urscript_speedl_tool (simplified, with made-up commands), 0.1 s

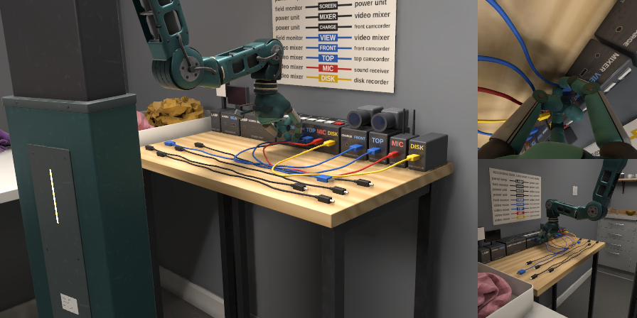R 118 318 1381, 42 82 38, 61 -57 55, 19, tips 0 29 106, 10 6 153, -10 6 152. Base. Camera 355, -1 26 97, 100 5 0

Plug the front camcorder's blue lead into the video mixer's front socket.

speedl(in_tool([-0.011, -0.042, -0.108, -0.02, -0.09, 0.14]), a=5)
rq_move(218)
set_thumb([0.000, -0.011, -0.019])
set_index([-0.041, -0.035, -0.028])
set_middle([0.000, 0.000, 0.000])
set_base([0.004, 0.000, 0.00])
